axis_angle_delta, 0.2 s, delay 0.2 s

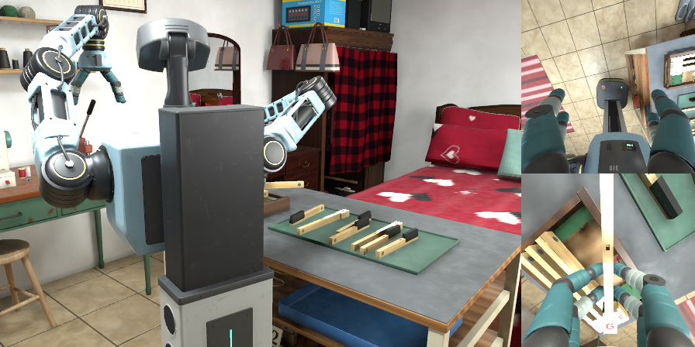R 429 -453 120, 0 0 -100, -92 39 0, 7, tips 18 -11 131, 19 12 131, -19 12 131, -19 -11 130. L 475 60 429, 0 0 -100, 0 -100 0, 112, tips 19 66 131, 19 -66 131, -19 -66 131, -19 66 131. Base. Camera -874 406 520, 81 -54 -23, -56 -83 0

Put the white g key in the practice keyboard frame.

right position: 1.2 3.0 -0.3; rotation: 0.02 -0.02 1.00 20.0; gripper: 0.0; thumb: 0.0 1.1 -0.4; index: 0.0 -2.0 -1.0; middle: 0.0 -1.9 -0.9; ring: 0.0 1.8 -0.9
left position: 0.0 0.0 0.0; rotation: -0.91 -0.37 -0.18 0.1
base: 0.0 0.0 0.0
